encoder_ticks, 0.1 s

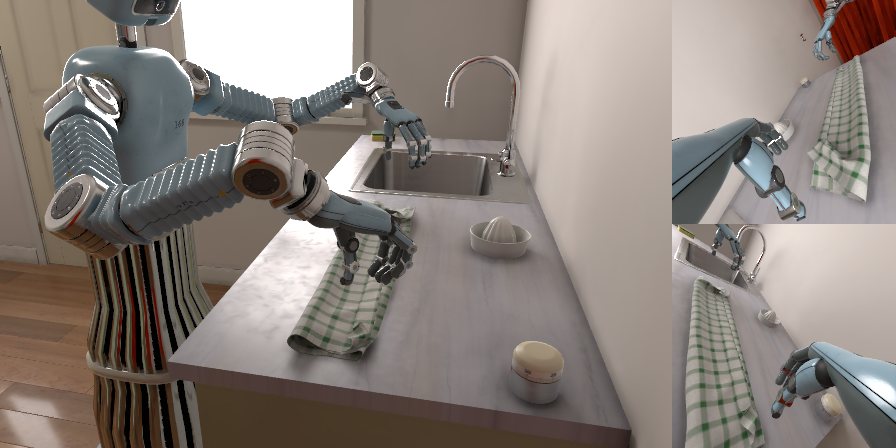R joints 43 57 -2 71 85 -82 -39, 595 -345 122, -6 -1 -100, 74 68 -5, 33, tips 16 65 127, 25 114 127, 7 115 127, -11 113 122, -27 117 106. L joints 38 57 -3 84 89 -76 -36, 582 285 132, 2 -2 -100, -67 74 -3, 94, tips 17 -35 128, 25 -146 128, 6 -146 127, -11 -147 122, -27 -145 109. Torso joints 416. Camera 709 -1012 466, -21 91 -37, 98 22 0
2534,2700,2027,2861,3013,1117,1601,33,16,65,127,25,114,127,7,115,127,-11,113,122,-27,117,106,2483,2699,2015,3005,3055,1179,1641,94,17,-35,128,25,-146,128,6,-146,127,-11,-147,122,-27,-145,109,416

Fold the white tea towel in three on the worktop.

2515,2697,2034,2882,3011,1132,1584,31,16,65,127,25,113,127,7,115,127,-11,113,122,-27,116,106,2473,2703,1994,3038,3029,1220,1700,81,17,-40,127,24,-135,127,6,-134,127,-11,-135,122,-28,-137,106,416
